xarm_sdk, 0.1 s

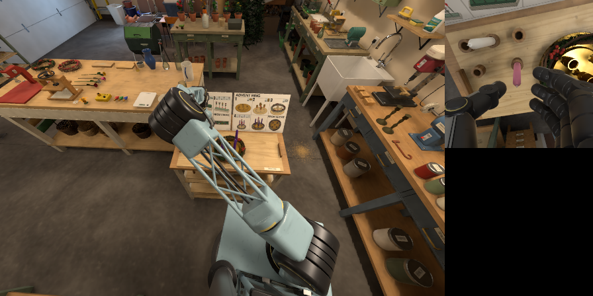R 658 504 181, -1 -1 -100, -5 -100 1, 40, tips 0 -33 176, 30 30 178, 0 31 178, -30 30 178. Camera 10 221 964, 55 13 -83, 23 -97 0
arm.set_servo_cartesian([657.5, 504.4, 180.7, 179.3, 0.4, -3.0])
arm.set_gripper_position(224)
arm.move_thumb(0.0, -32.7, 175.9)
arm.move_index(30.3, 30.2, 177.9)
arm.move_middle(0.0, 30.8, 178.5)
arm.move_ring(-30.3, 30.4, 178.2)

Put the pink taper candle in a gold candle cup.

arm.set_servo_cartesian([660.9, 508.7, 147.1, 179.9, 0.1, -3.1])
arm.move_thumb(0.0, -32.9, 175.8)
arm.move_index(30.3, 30.4, 178.7)
arm.move_middle(0.0, 30.1, 178.4)
arm.move_ring(-30.3, 30.0, 178.4)
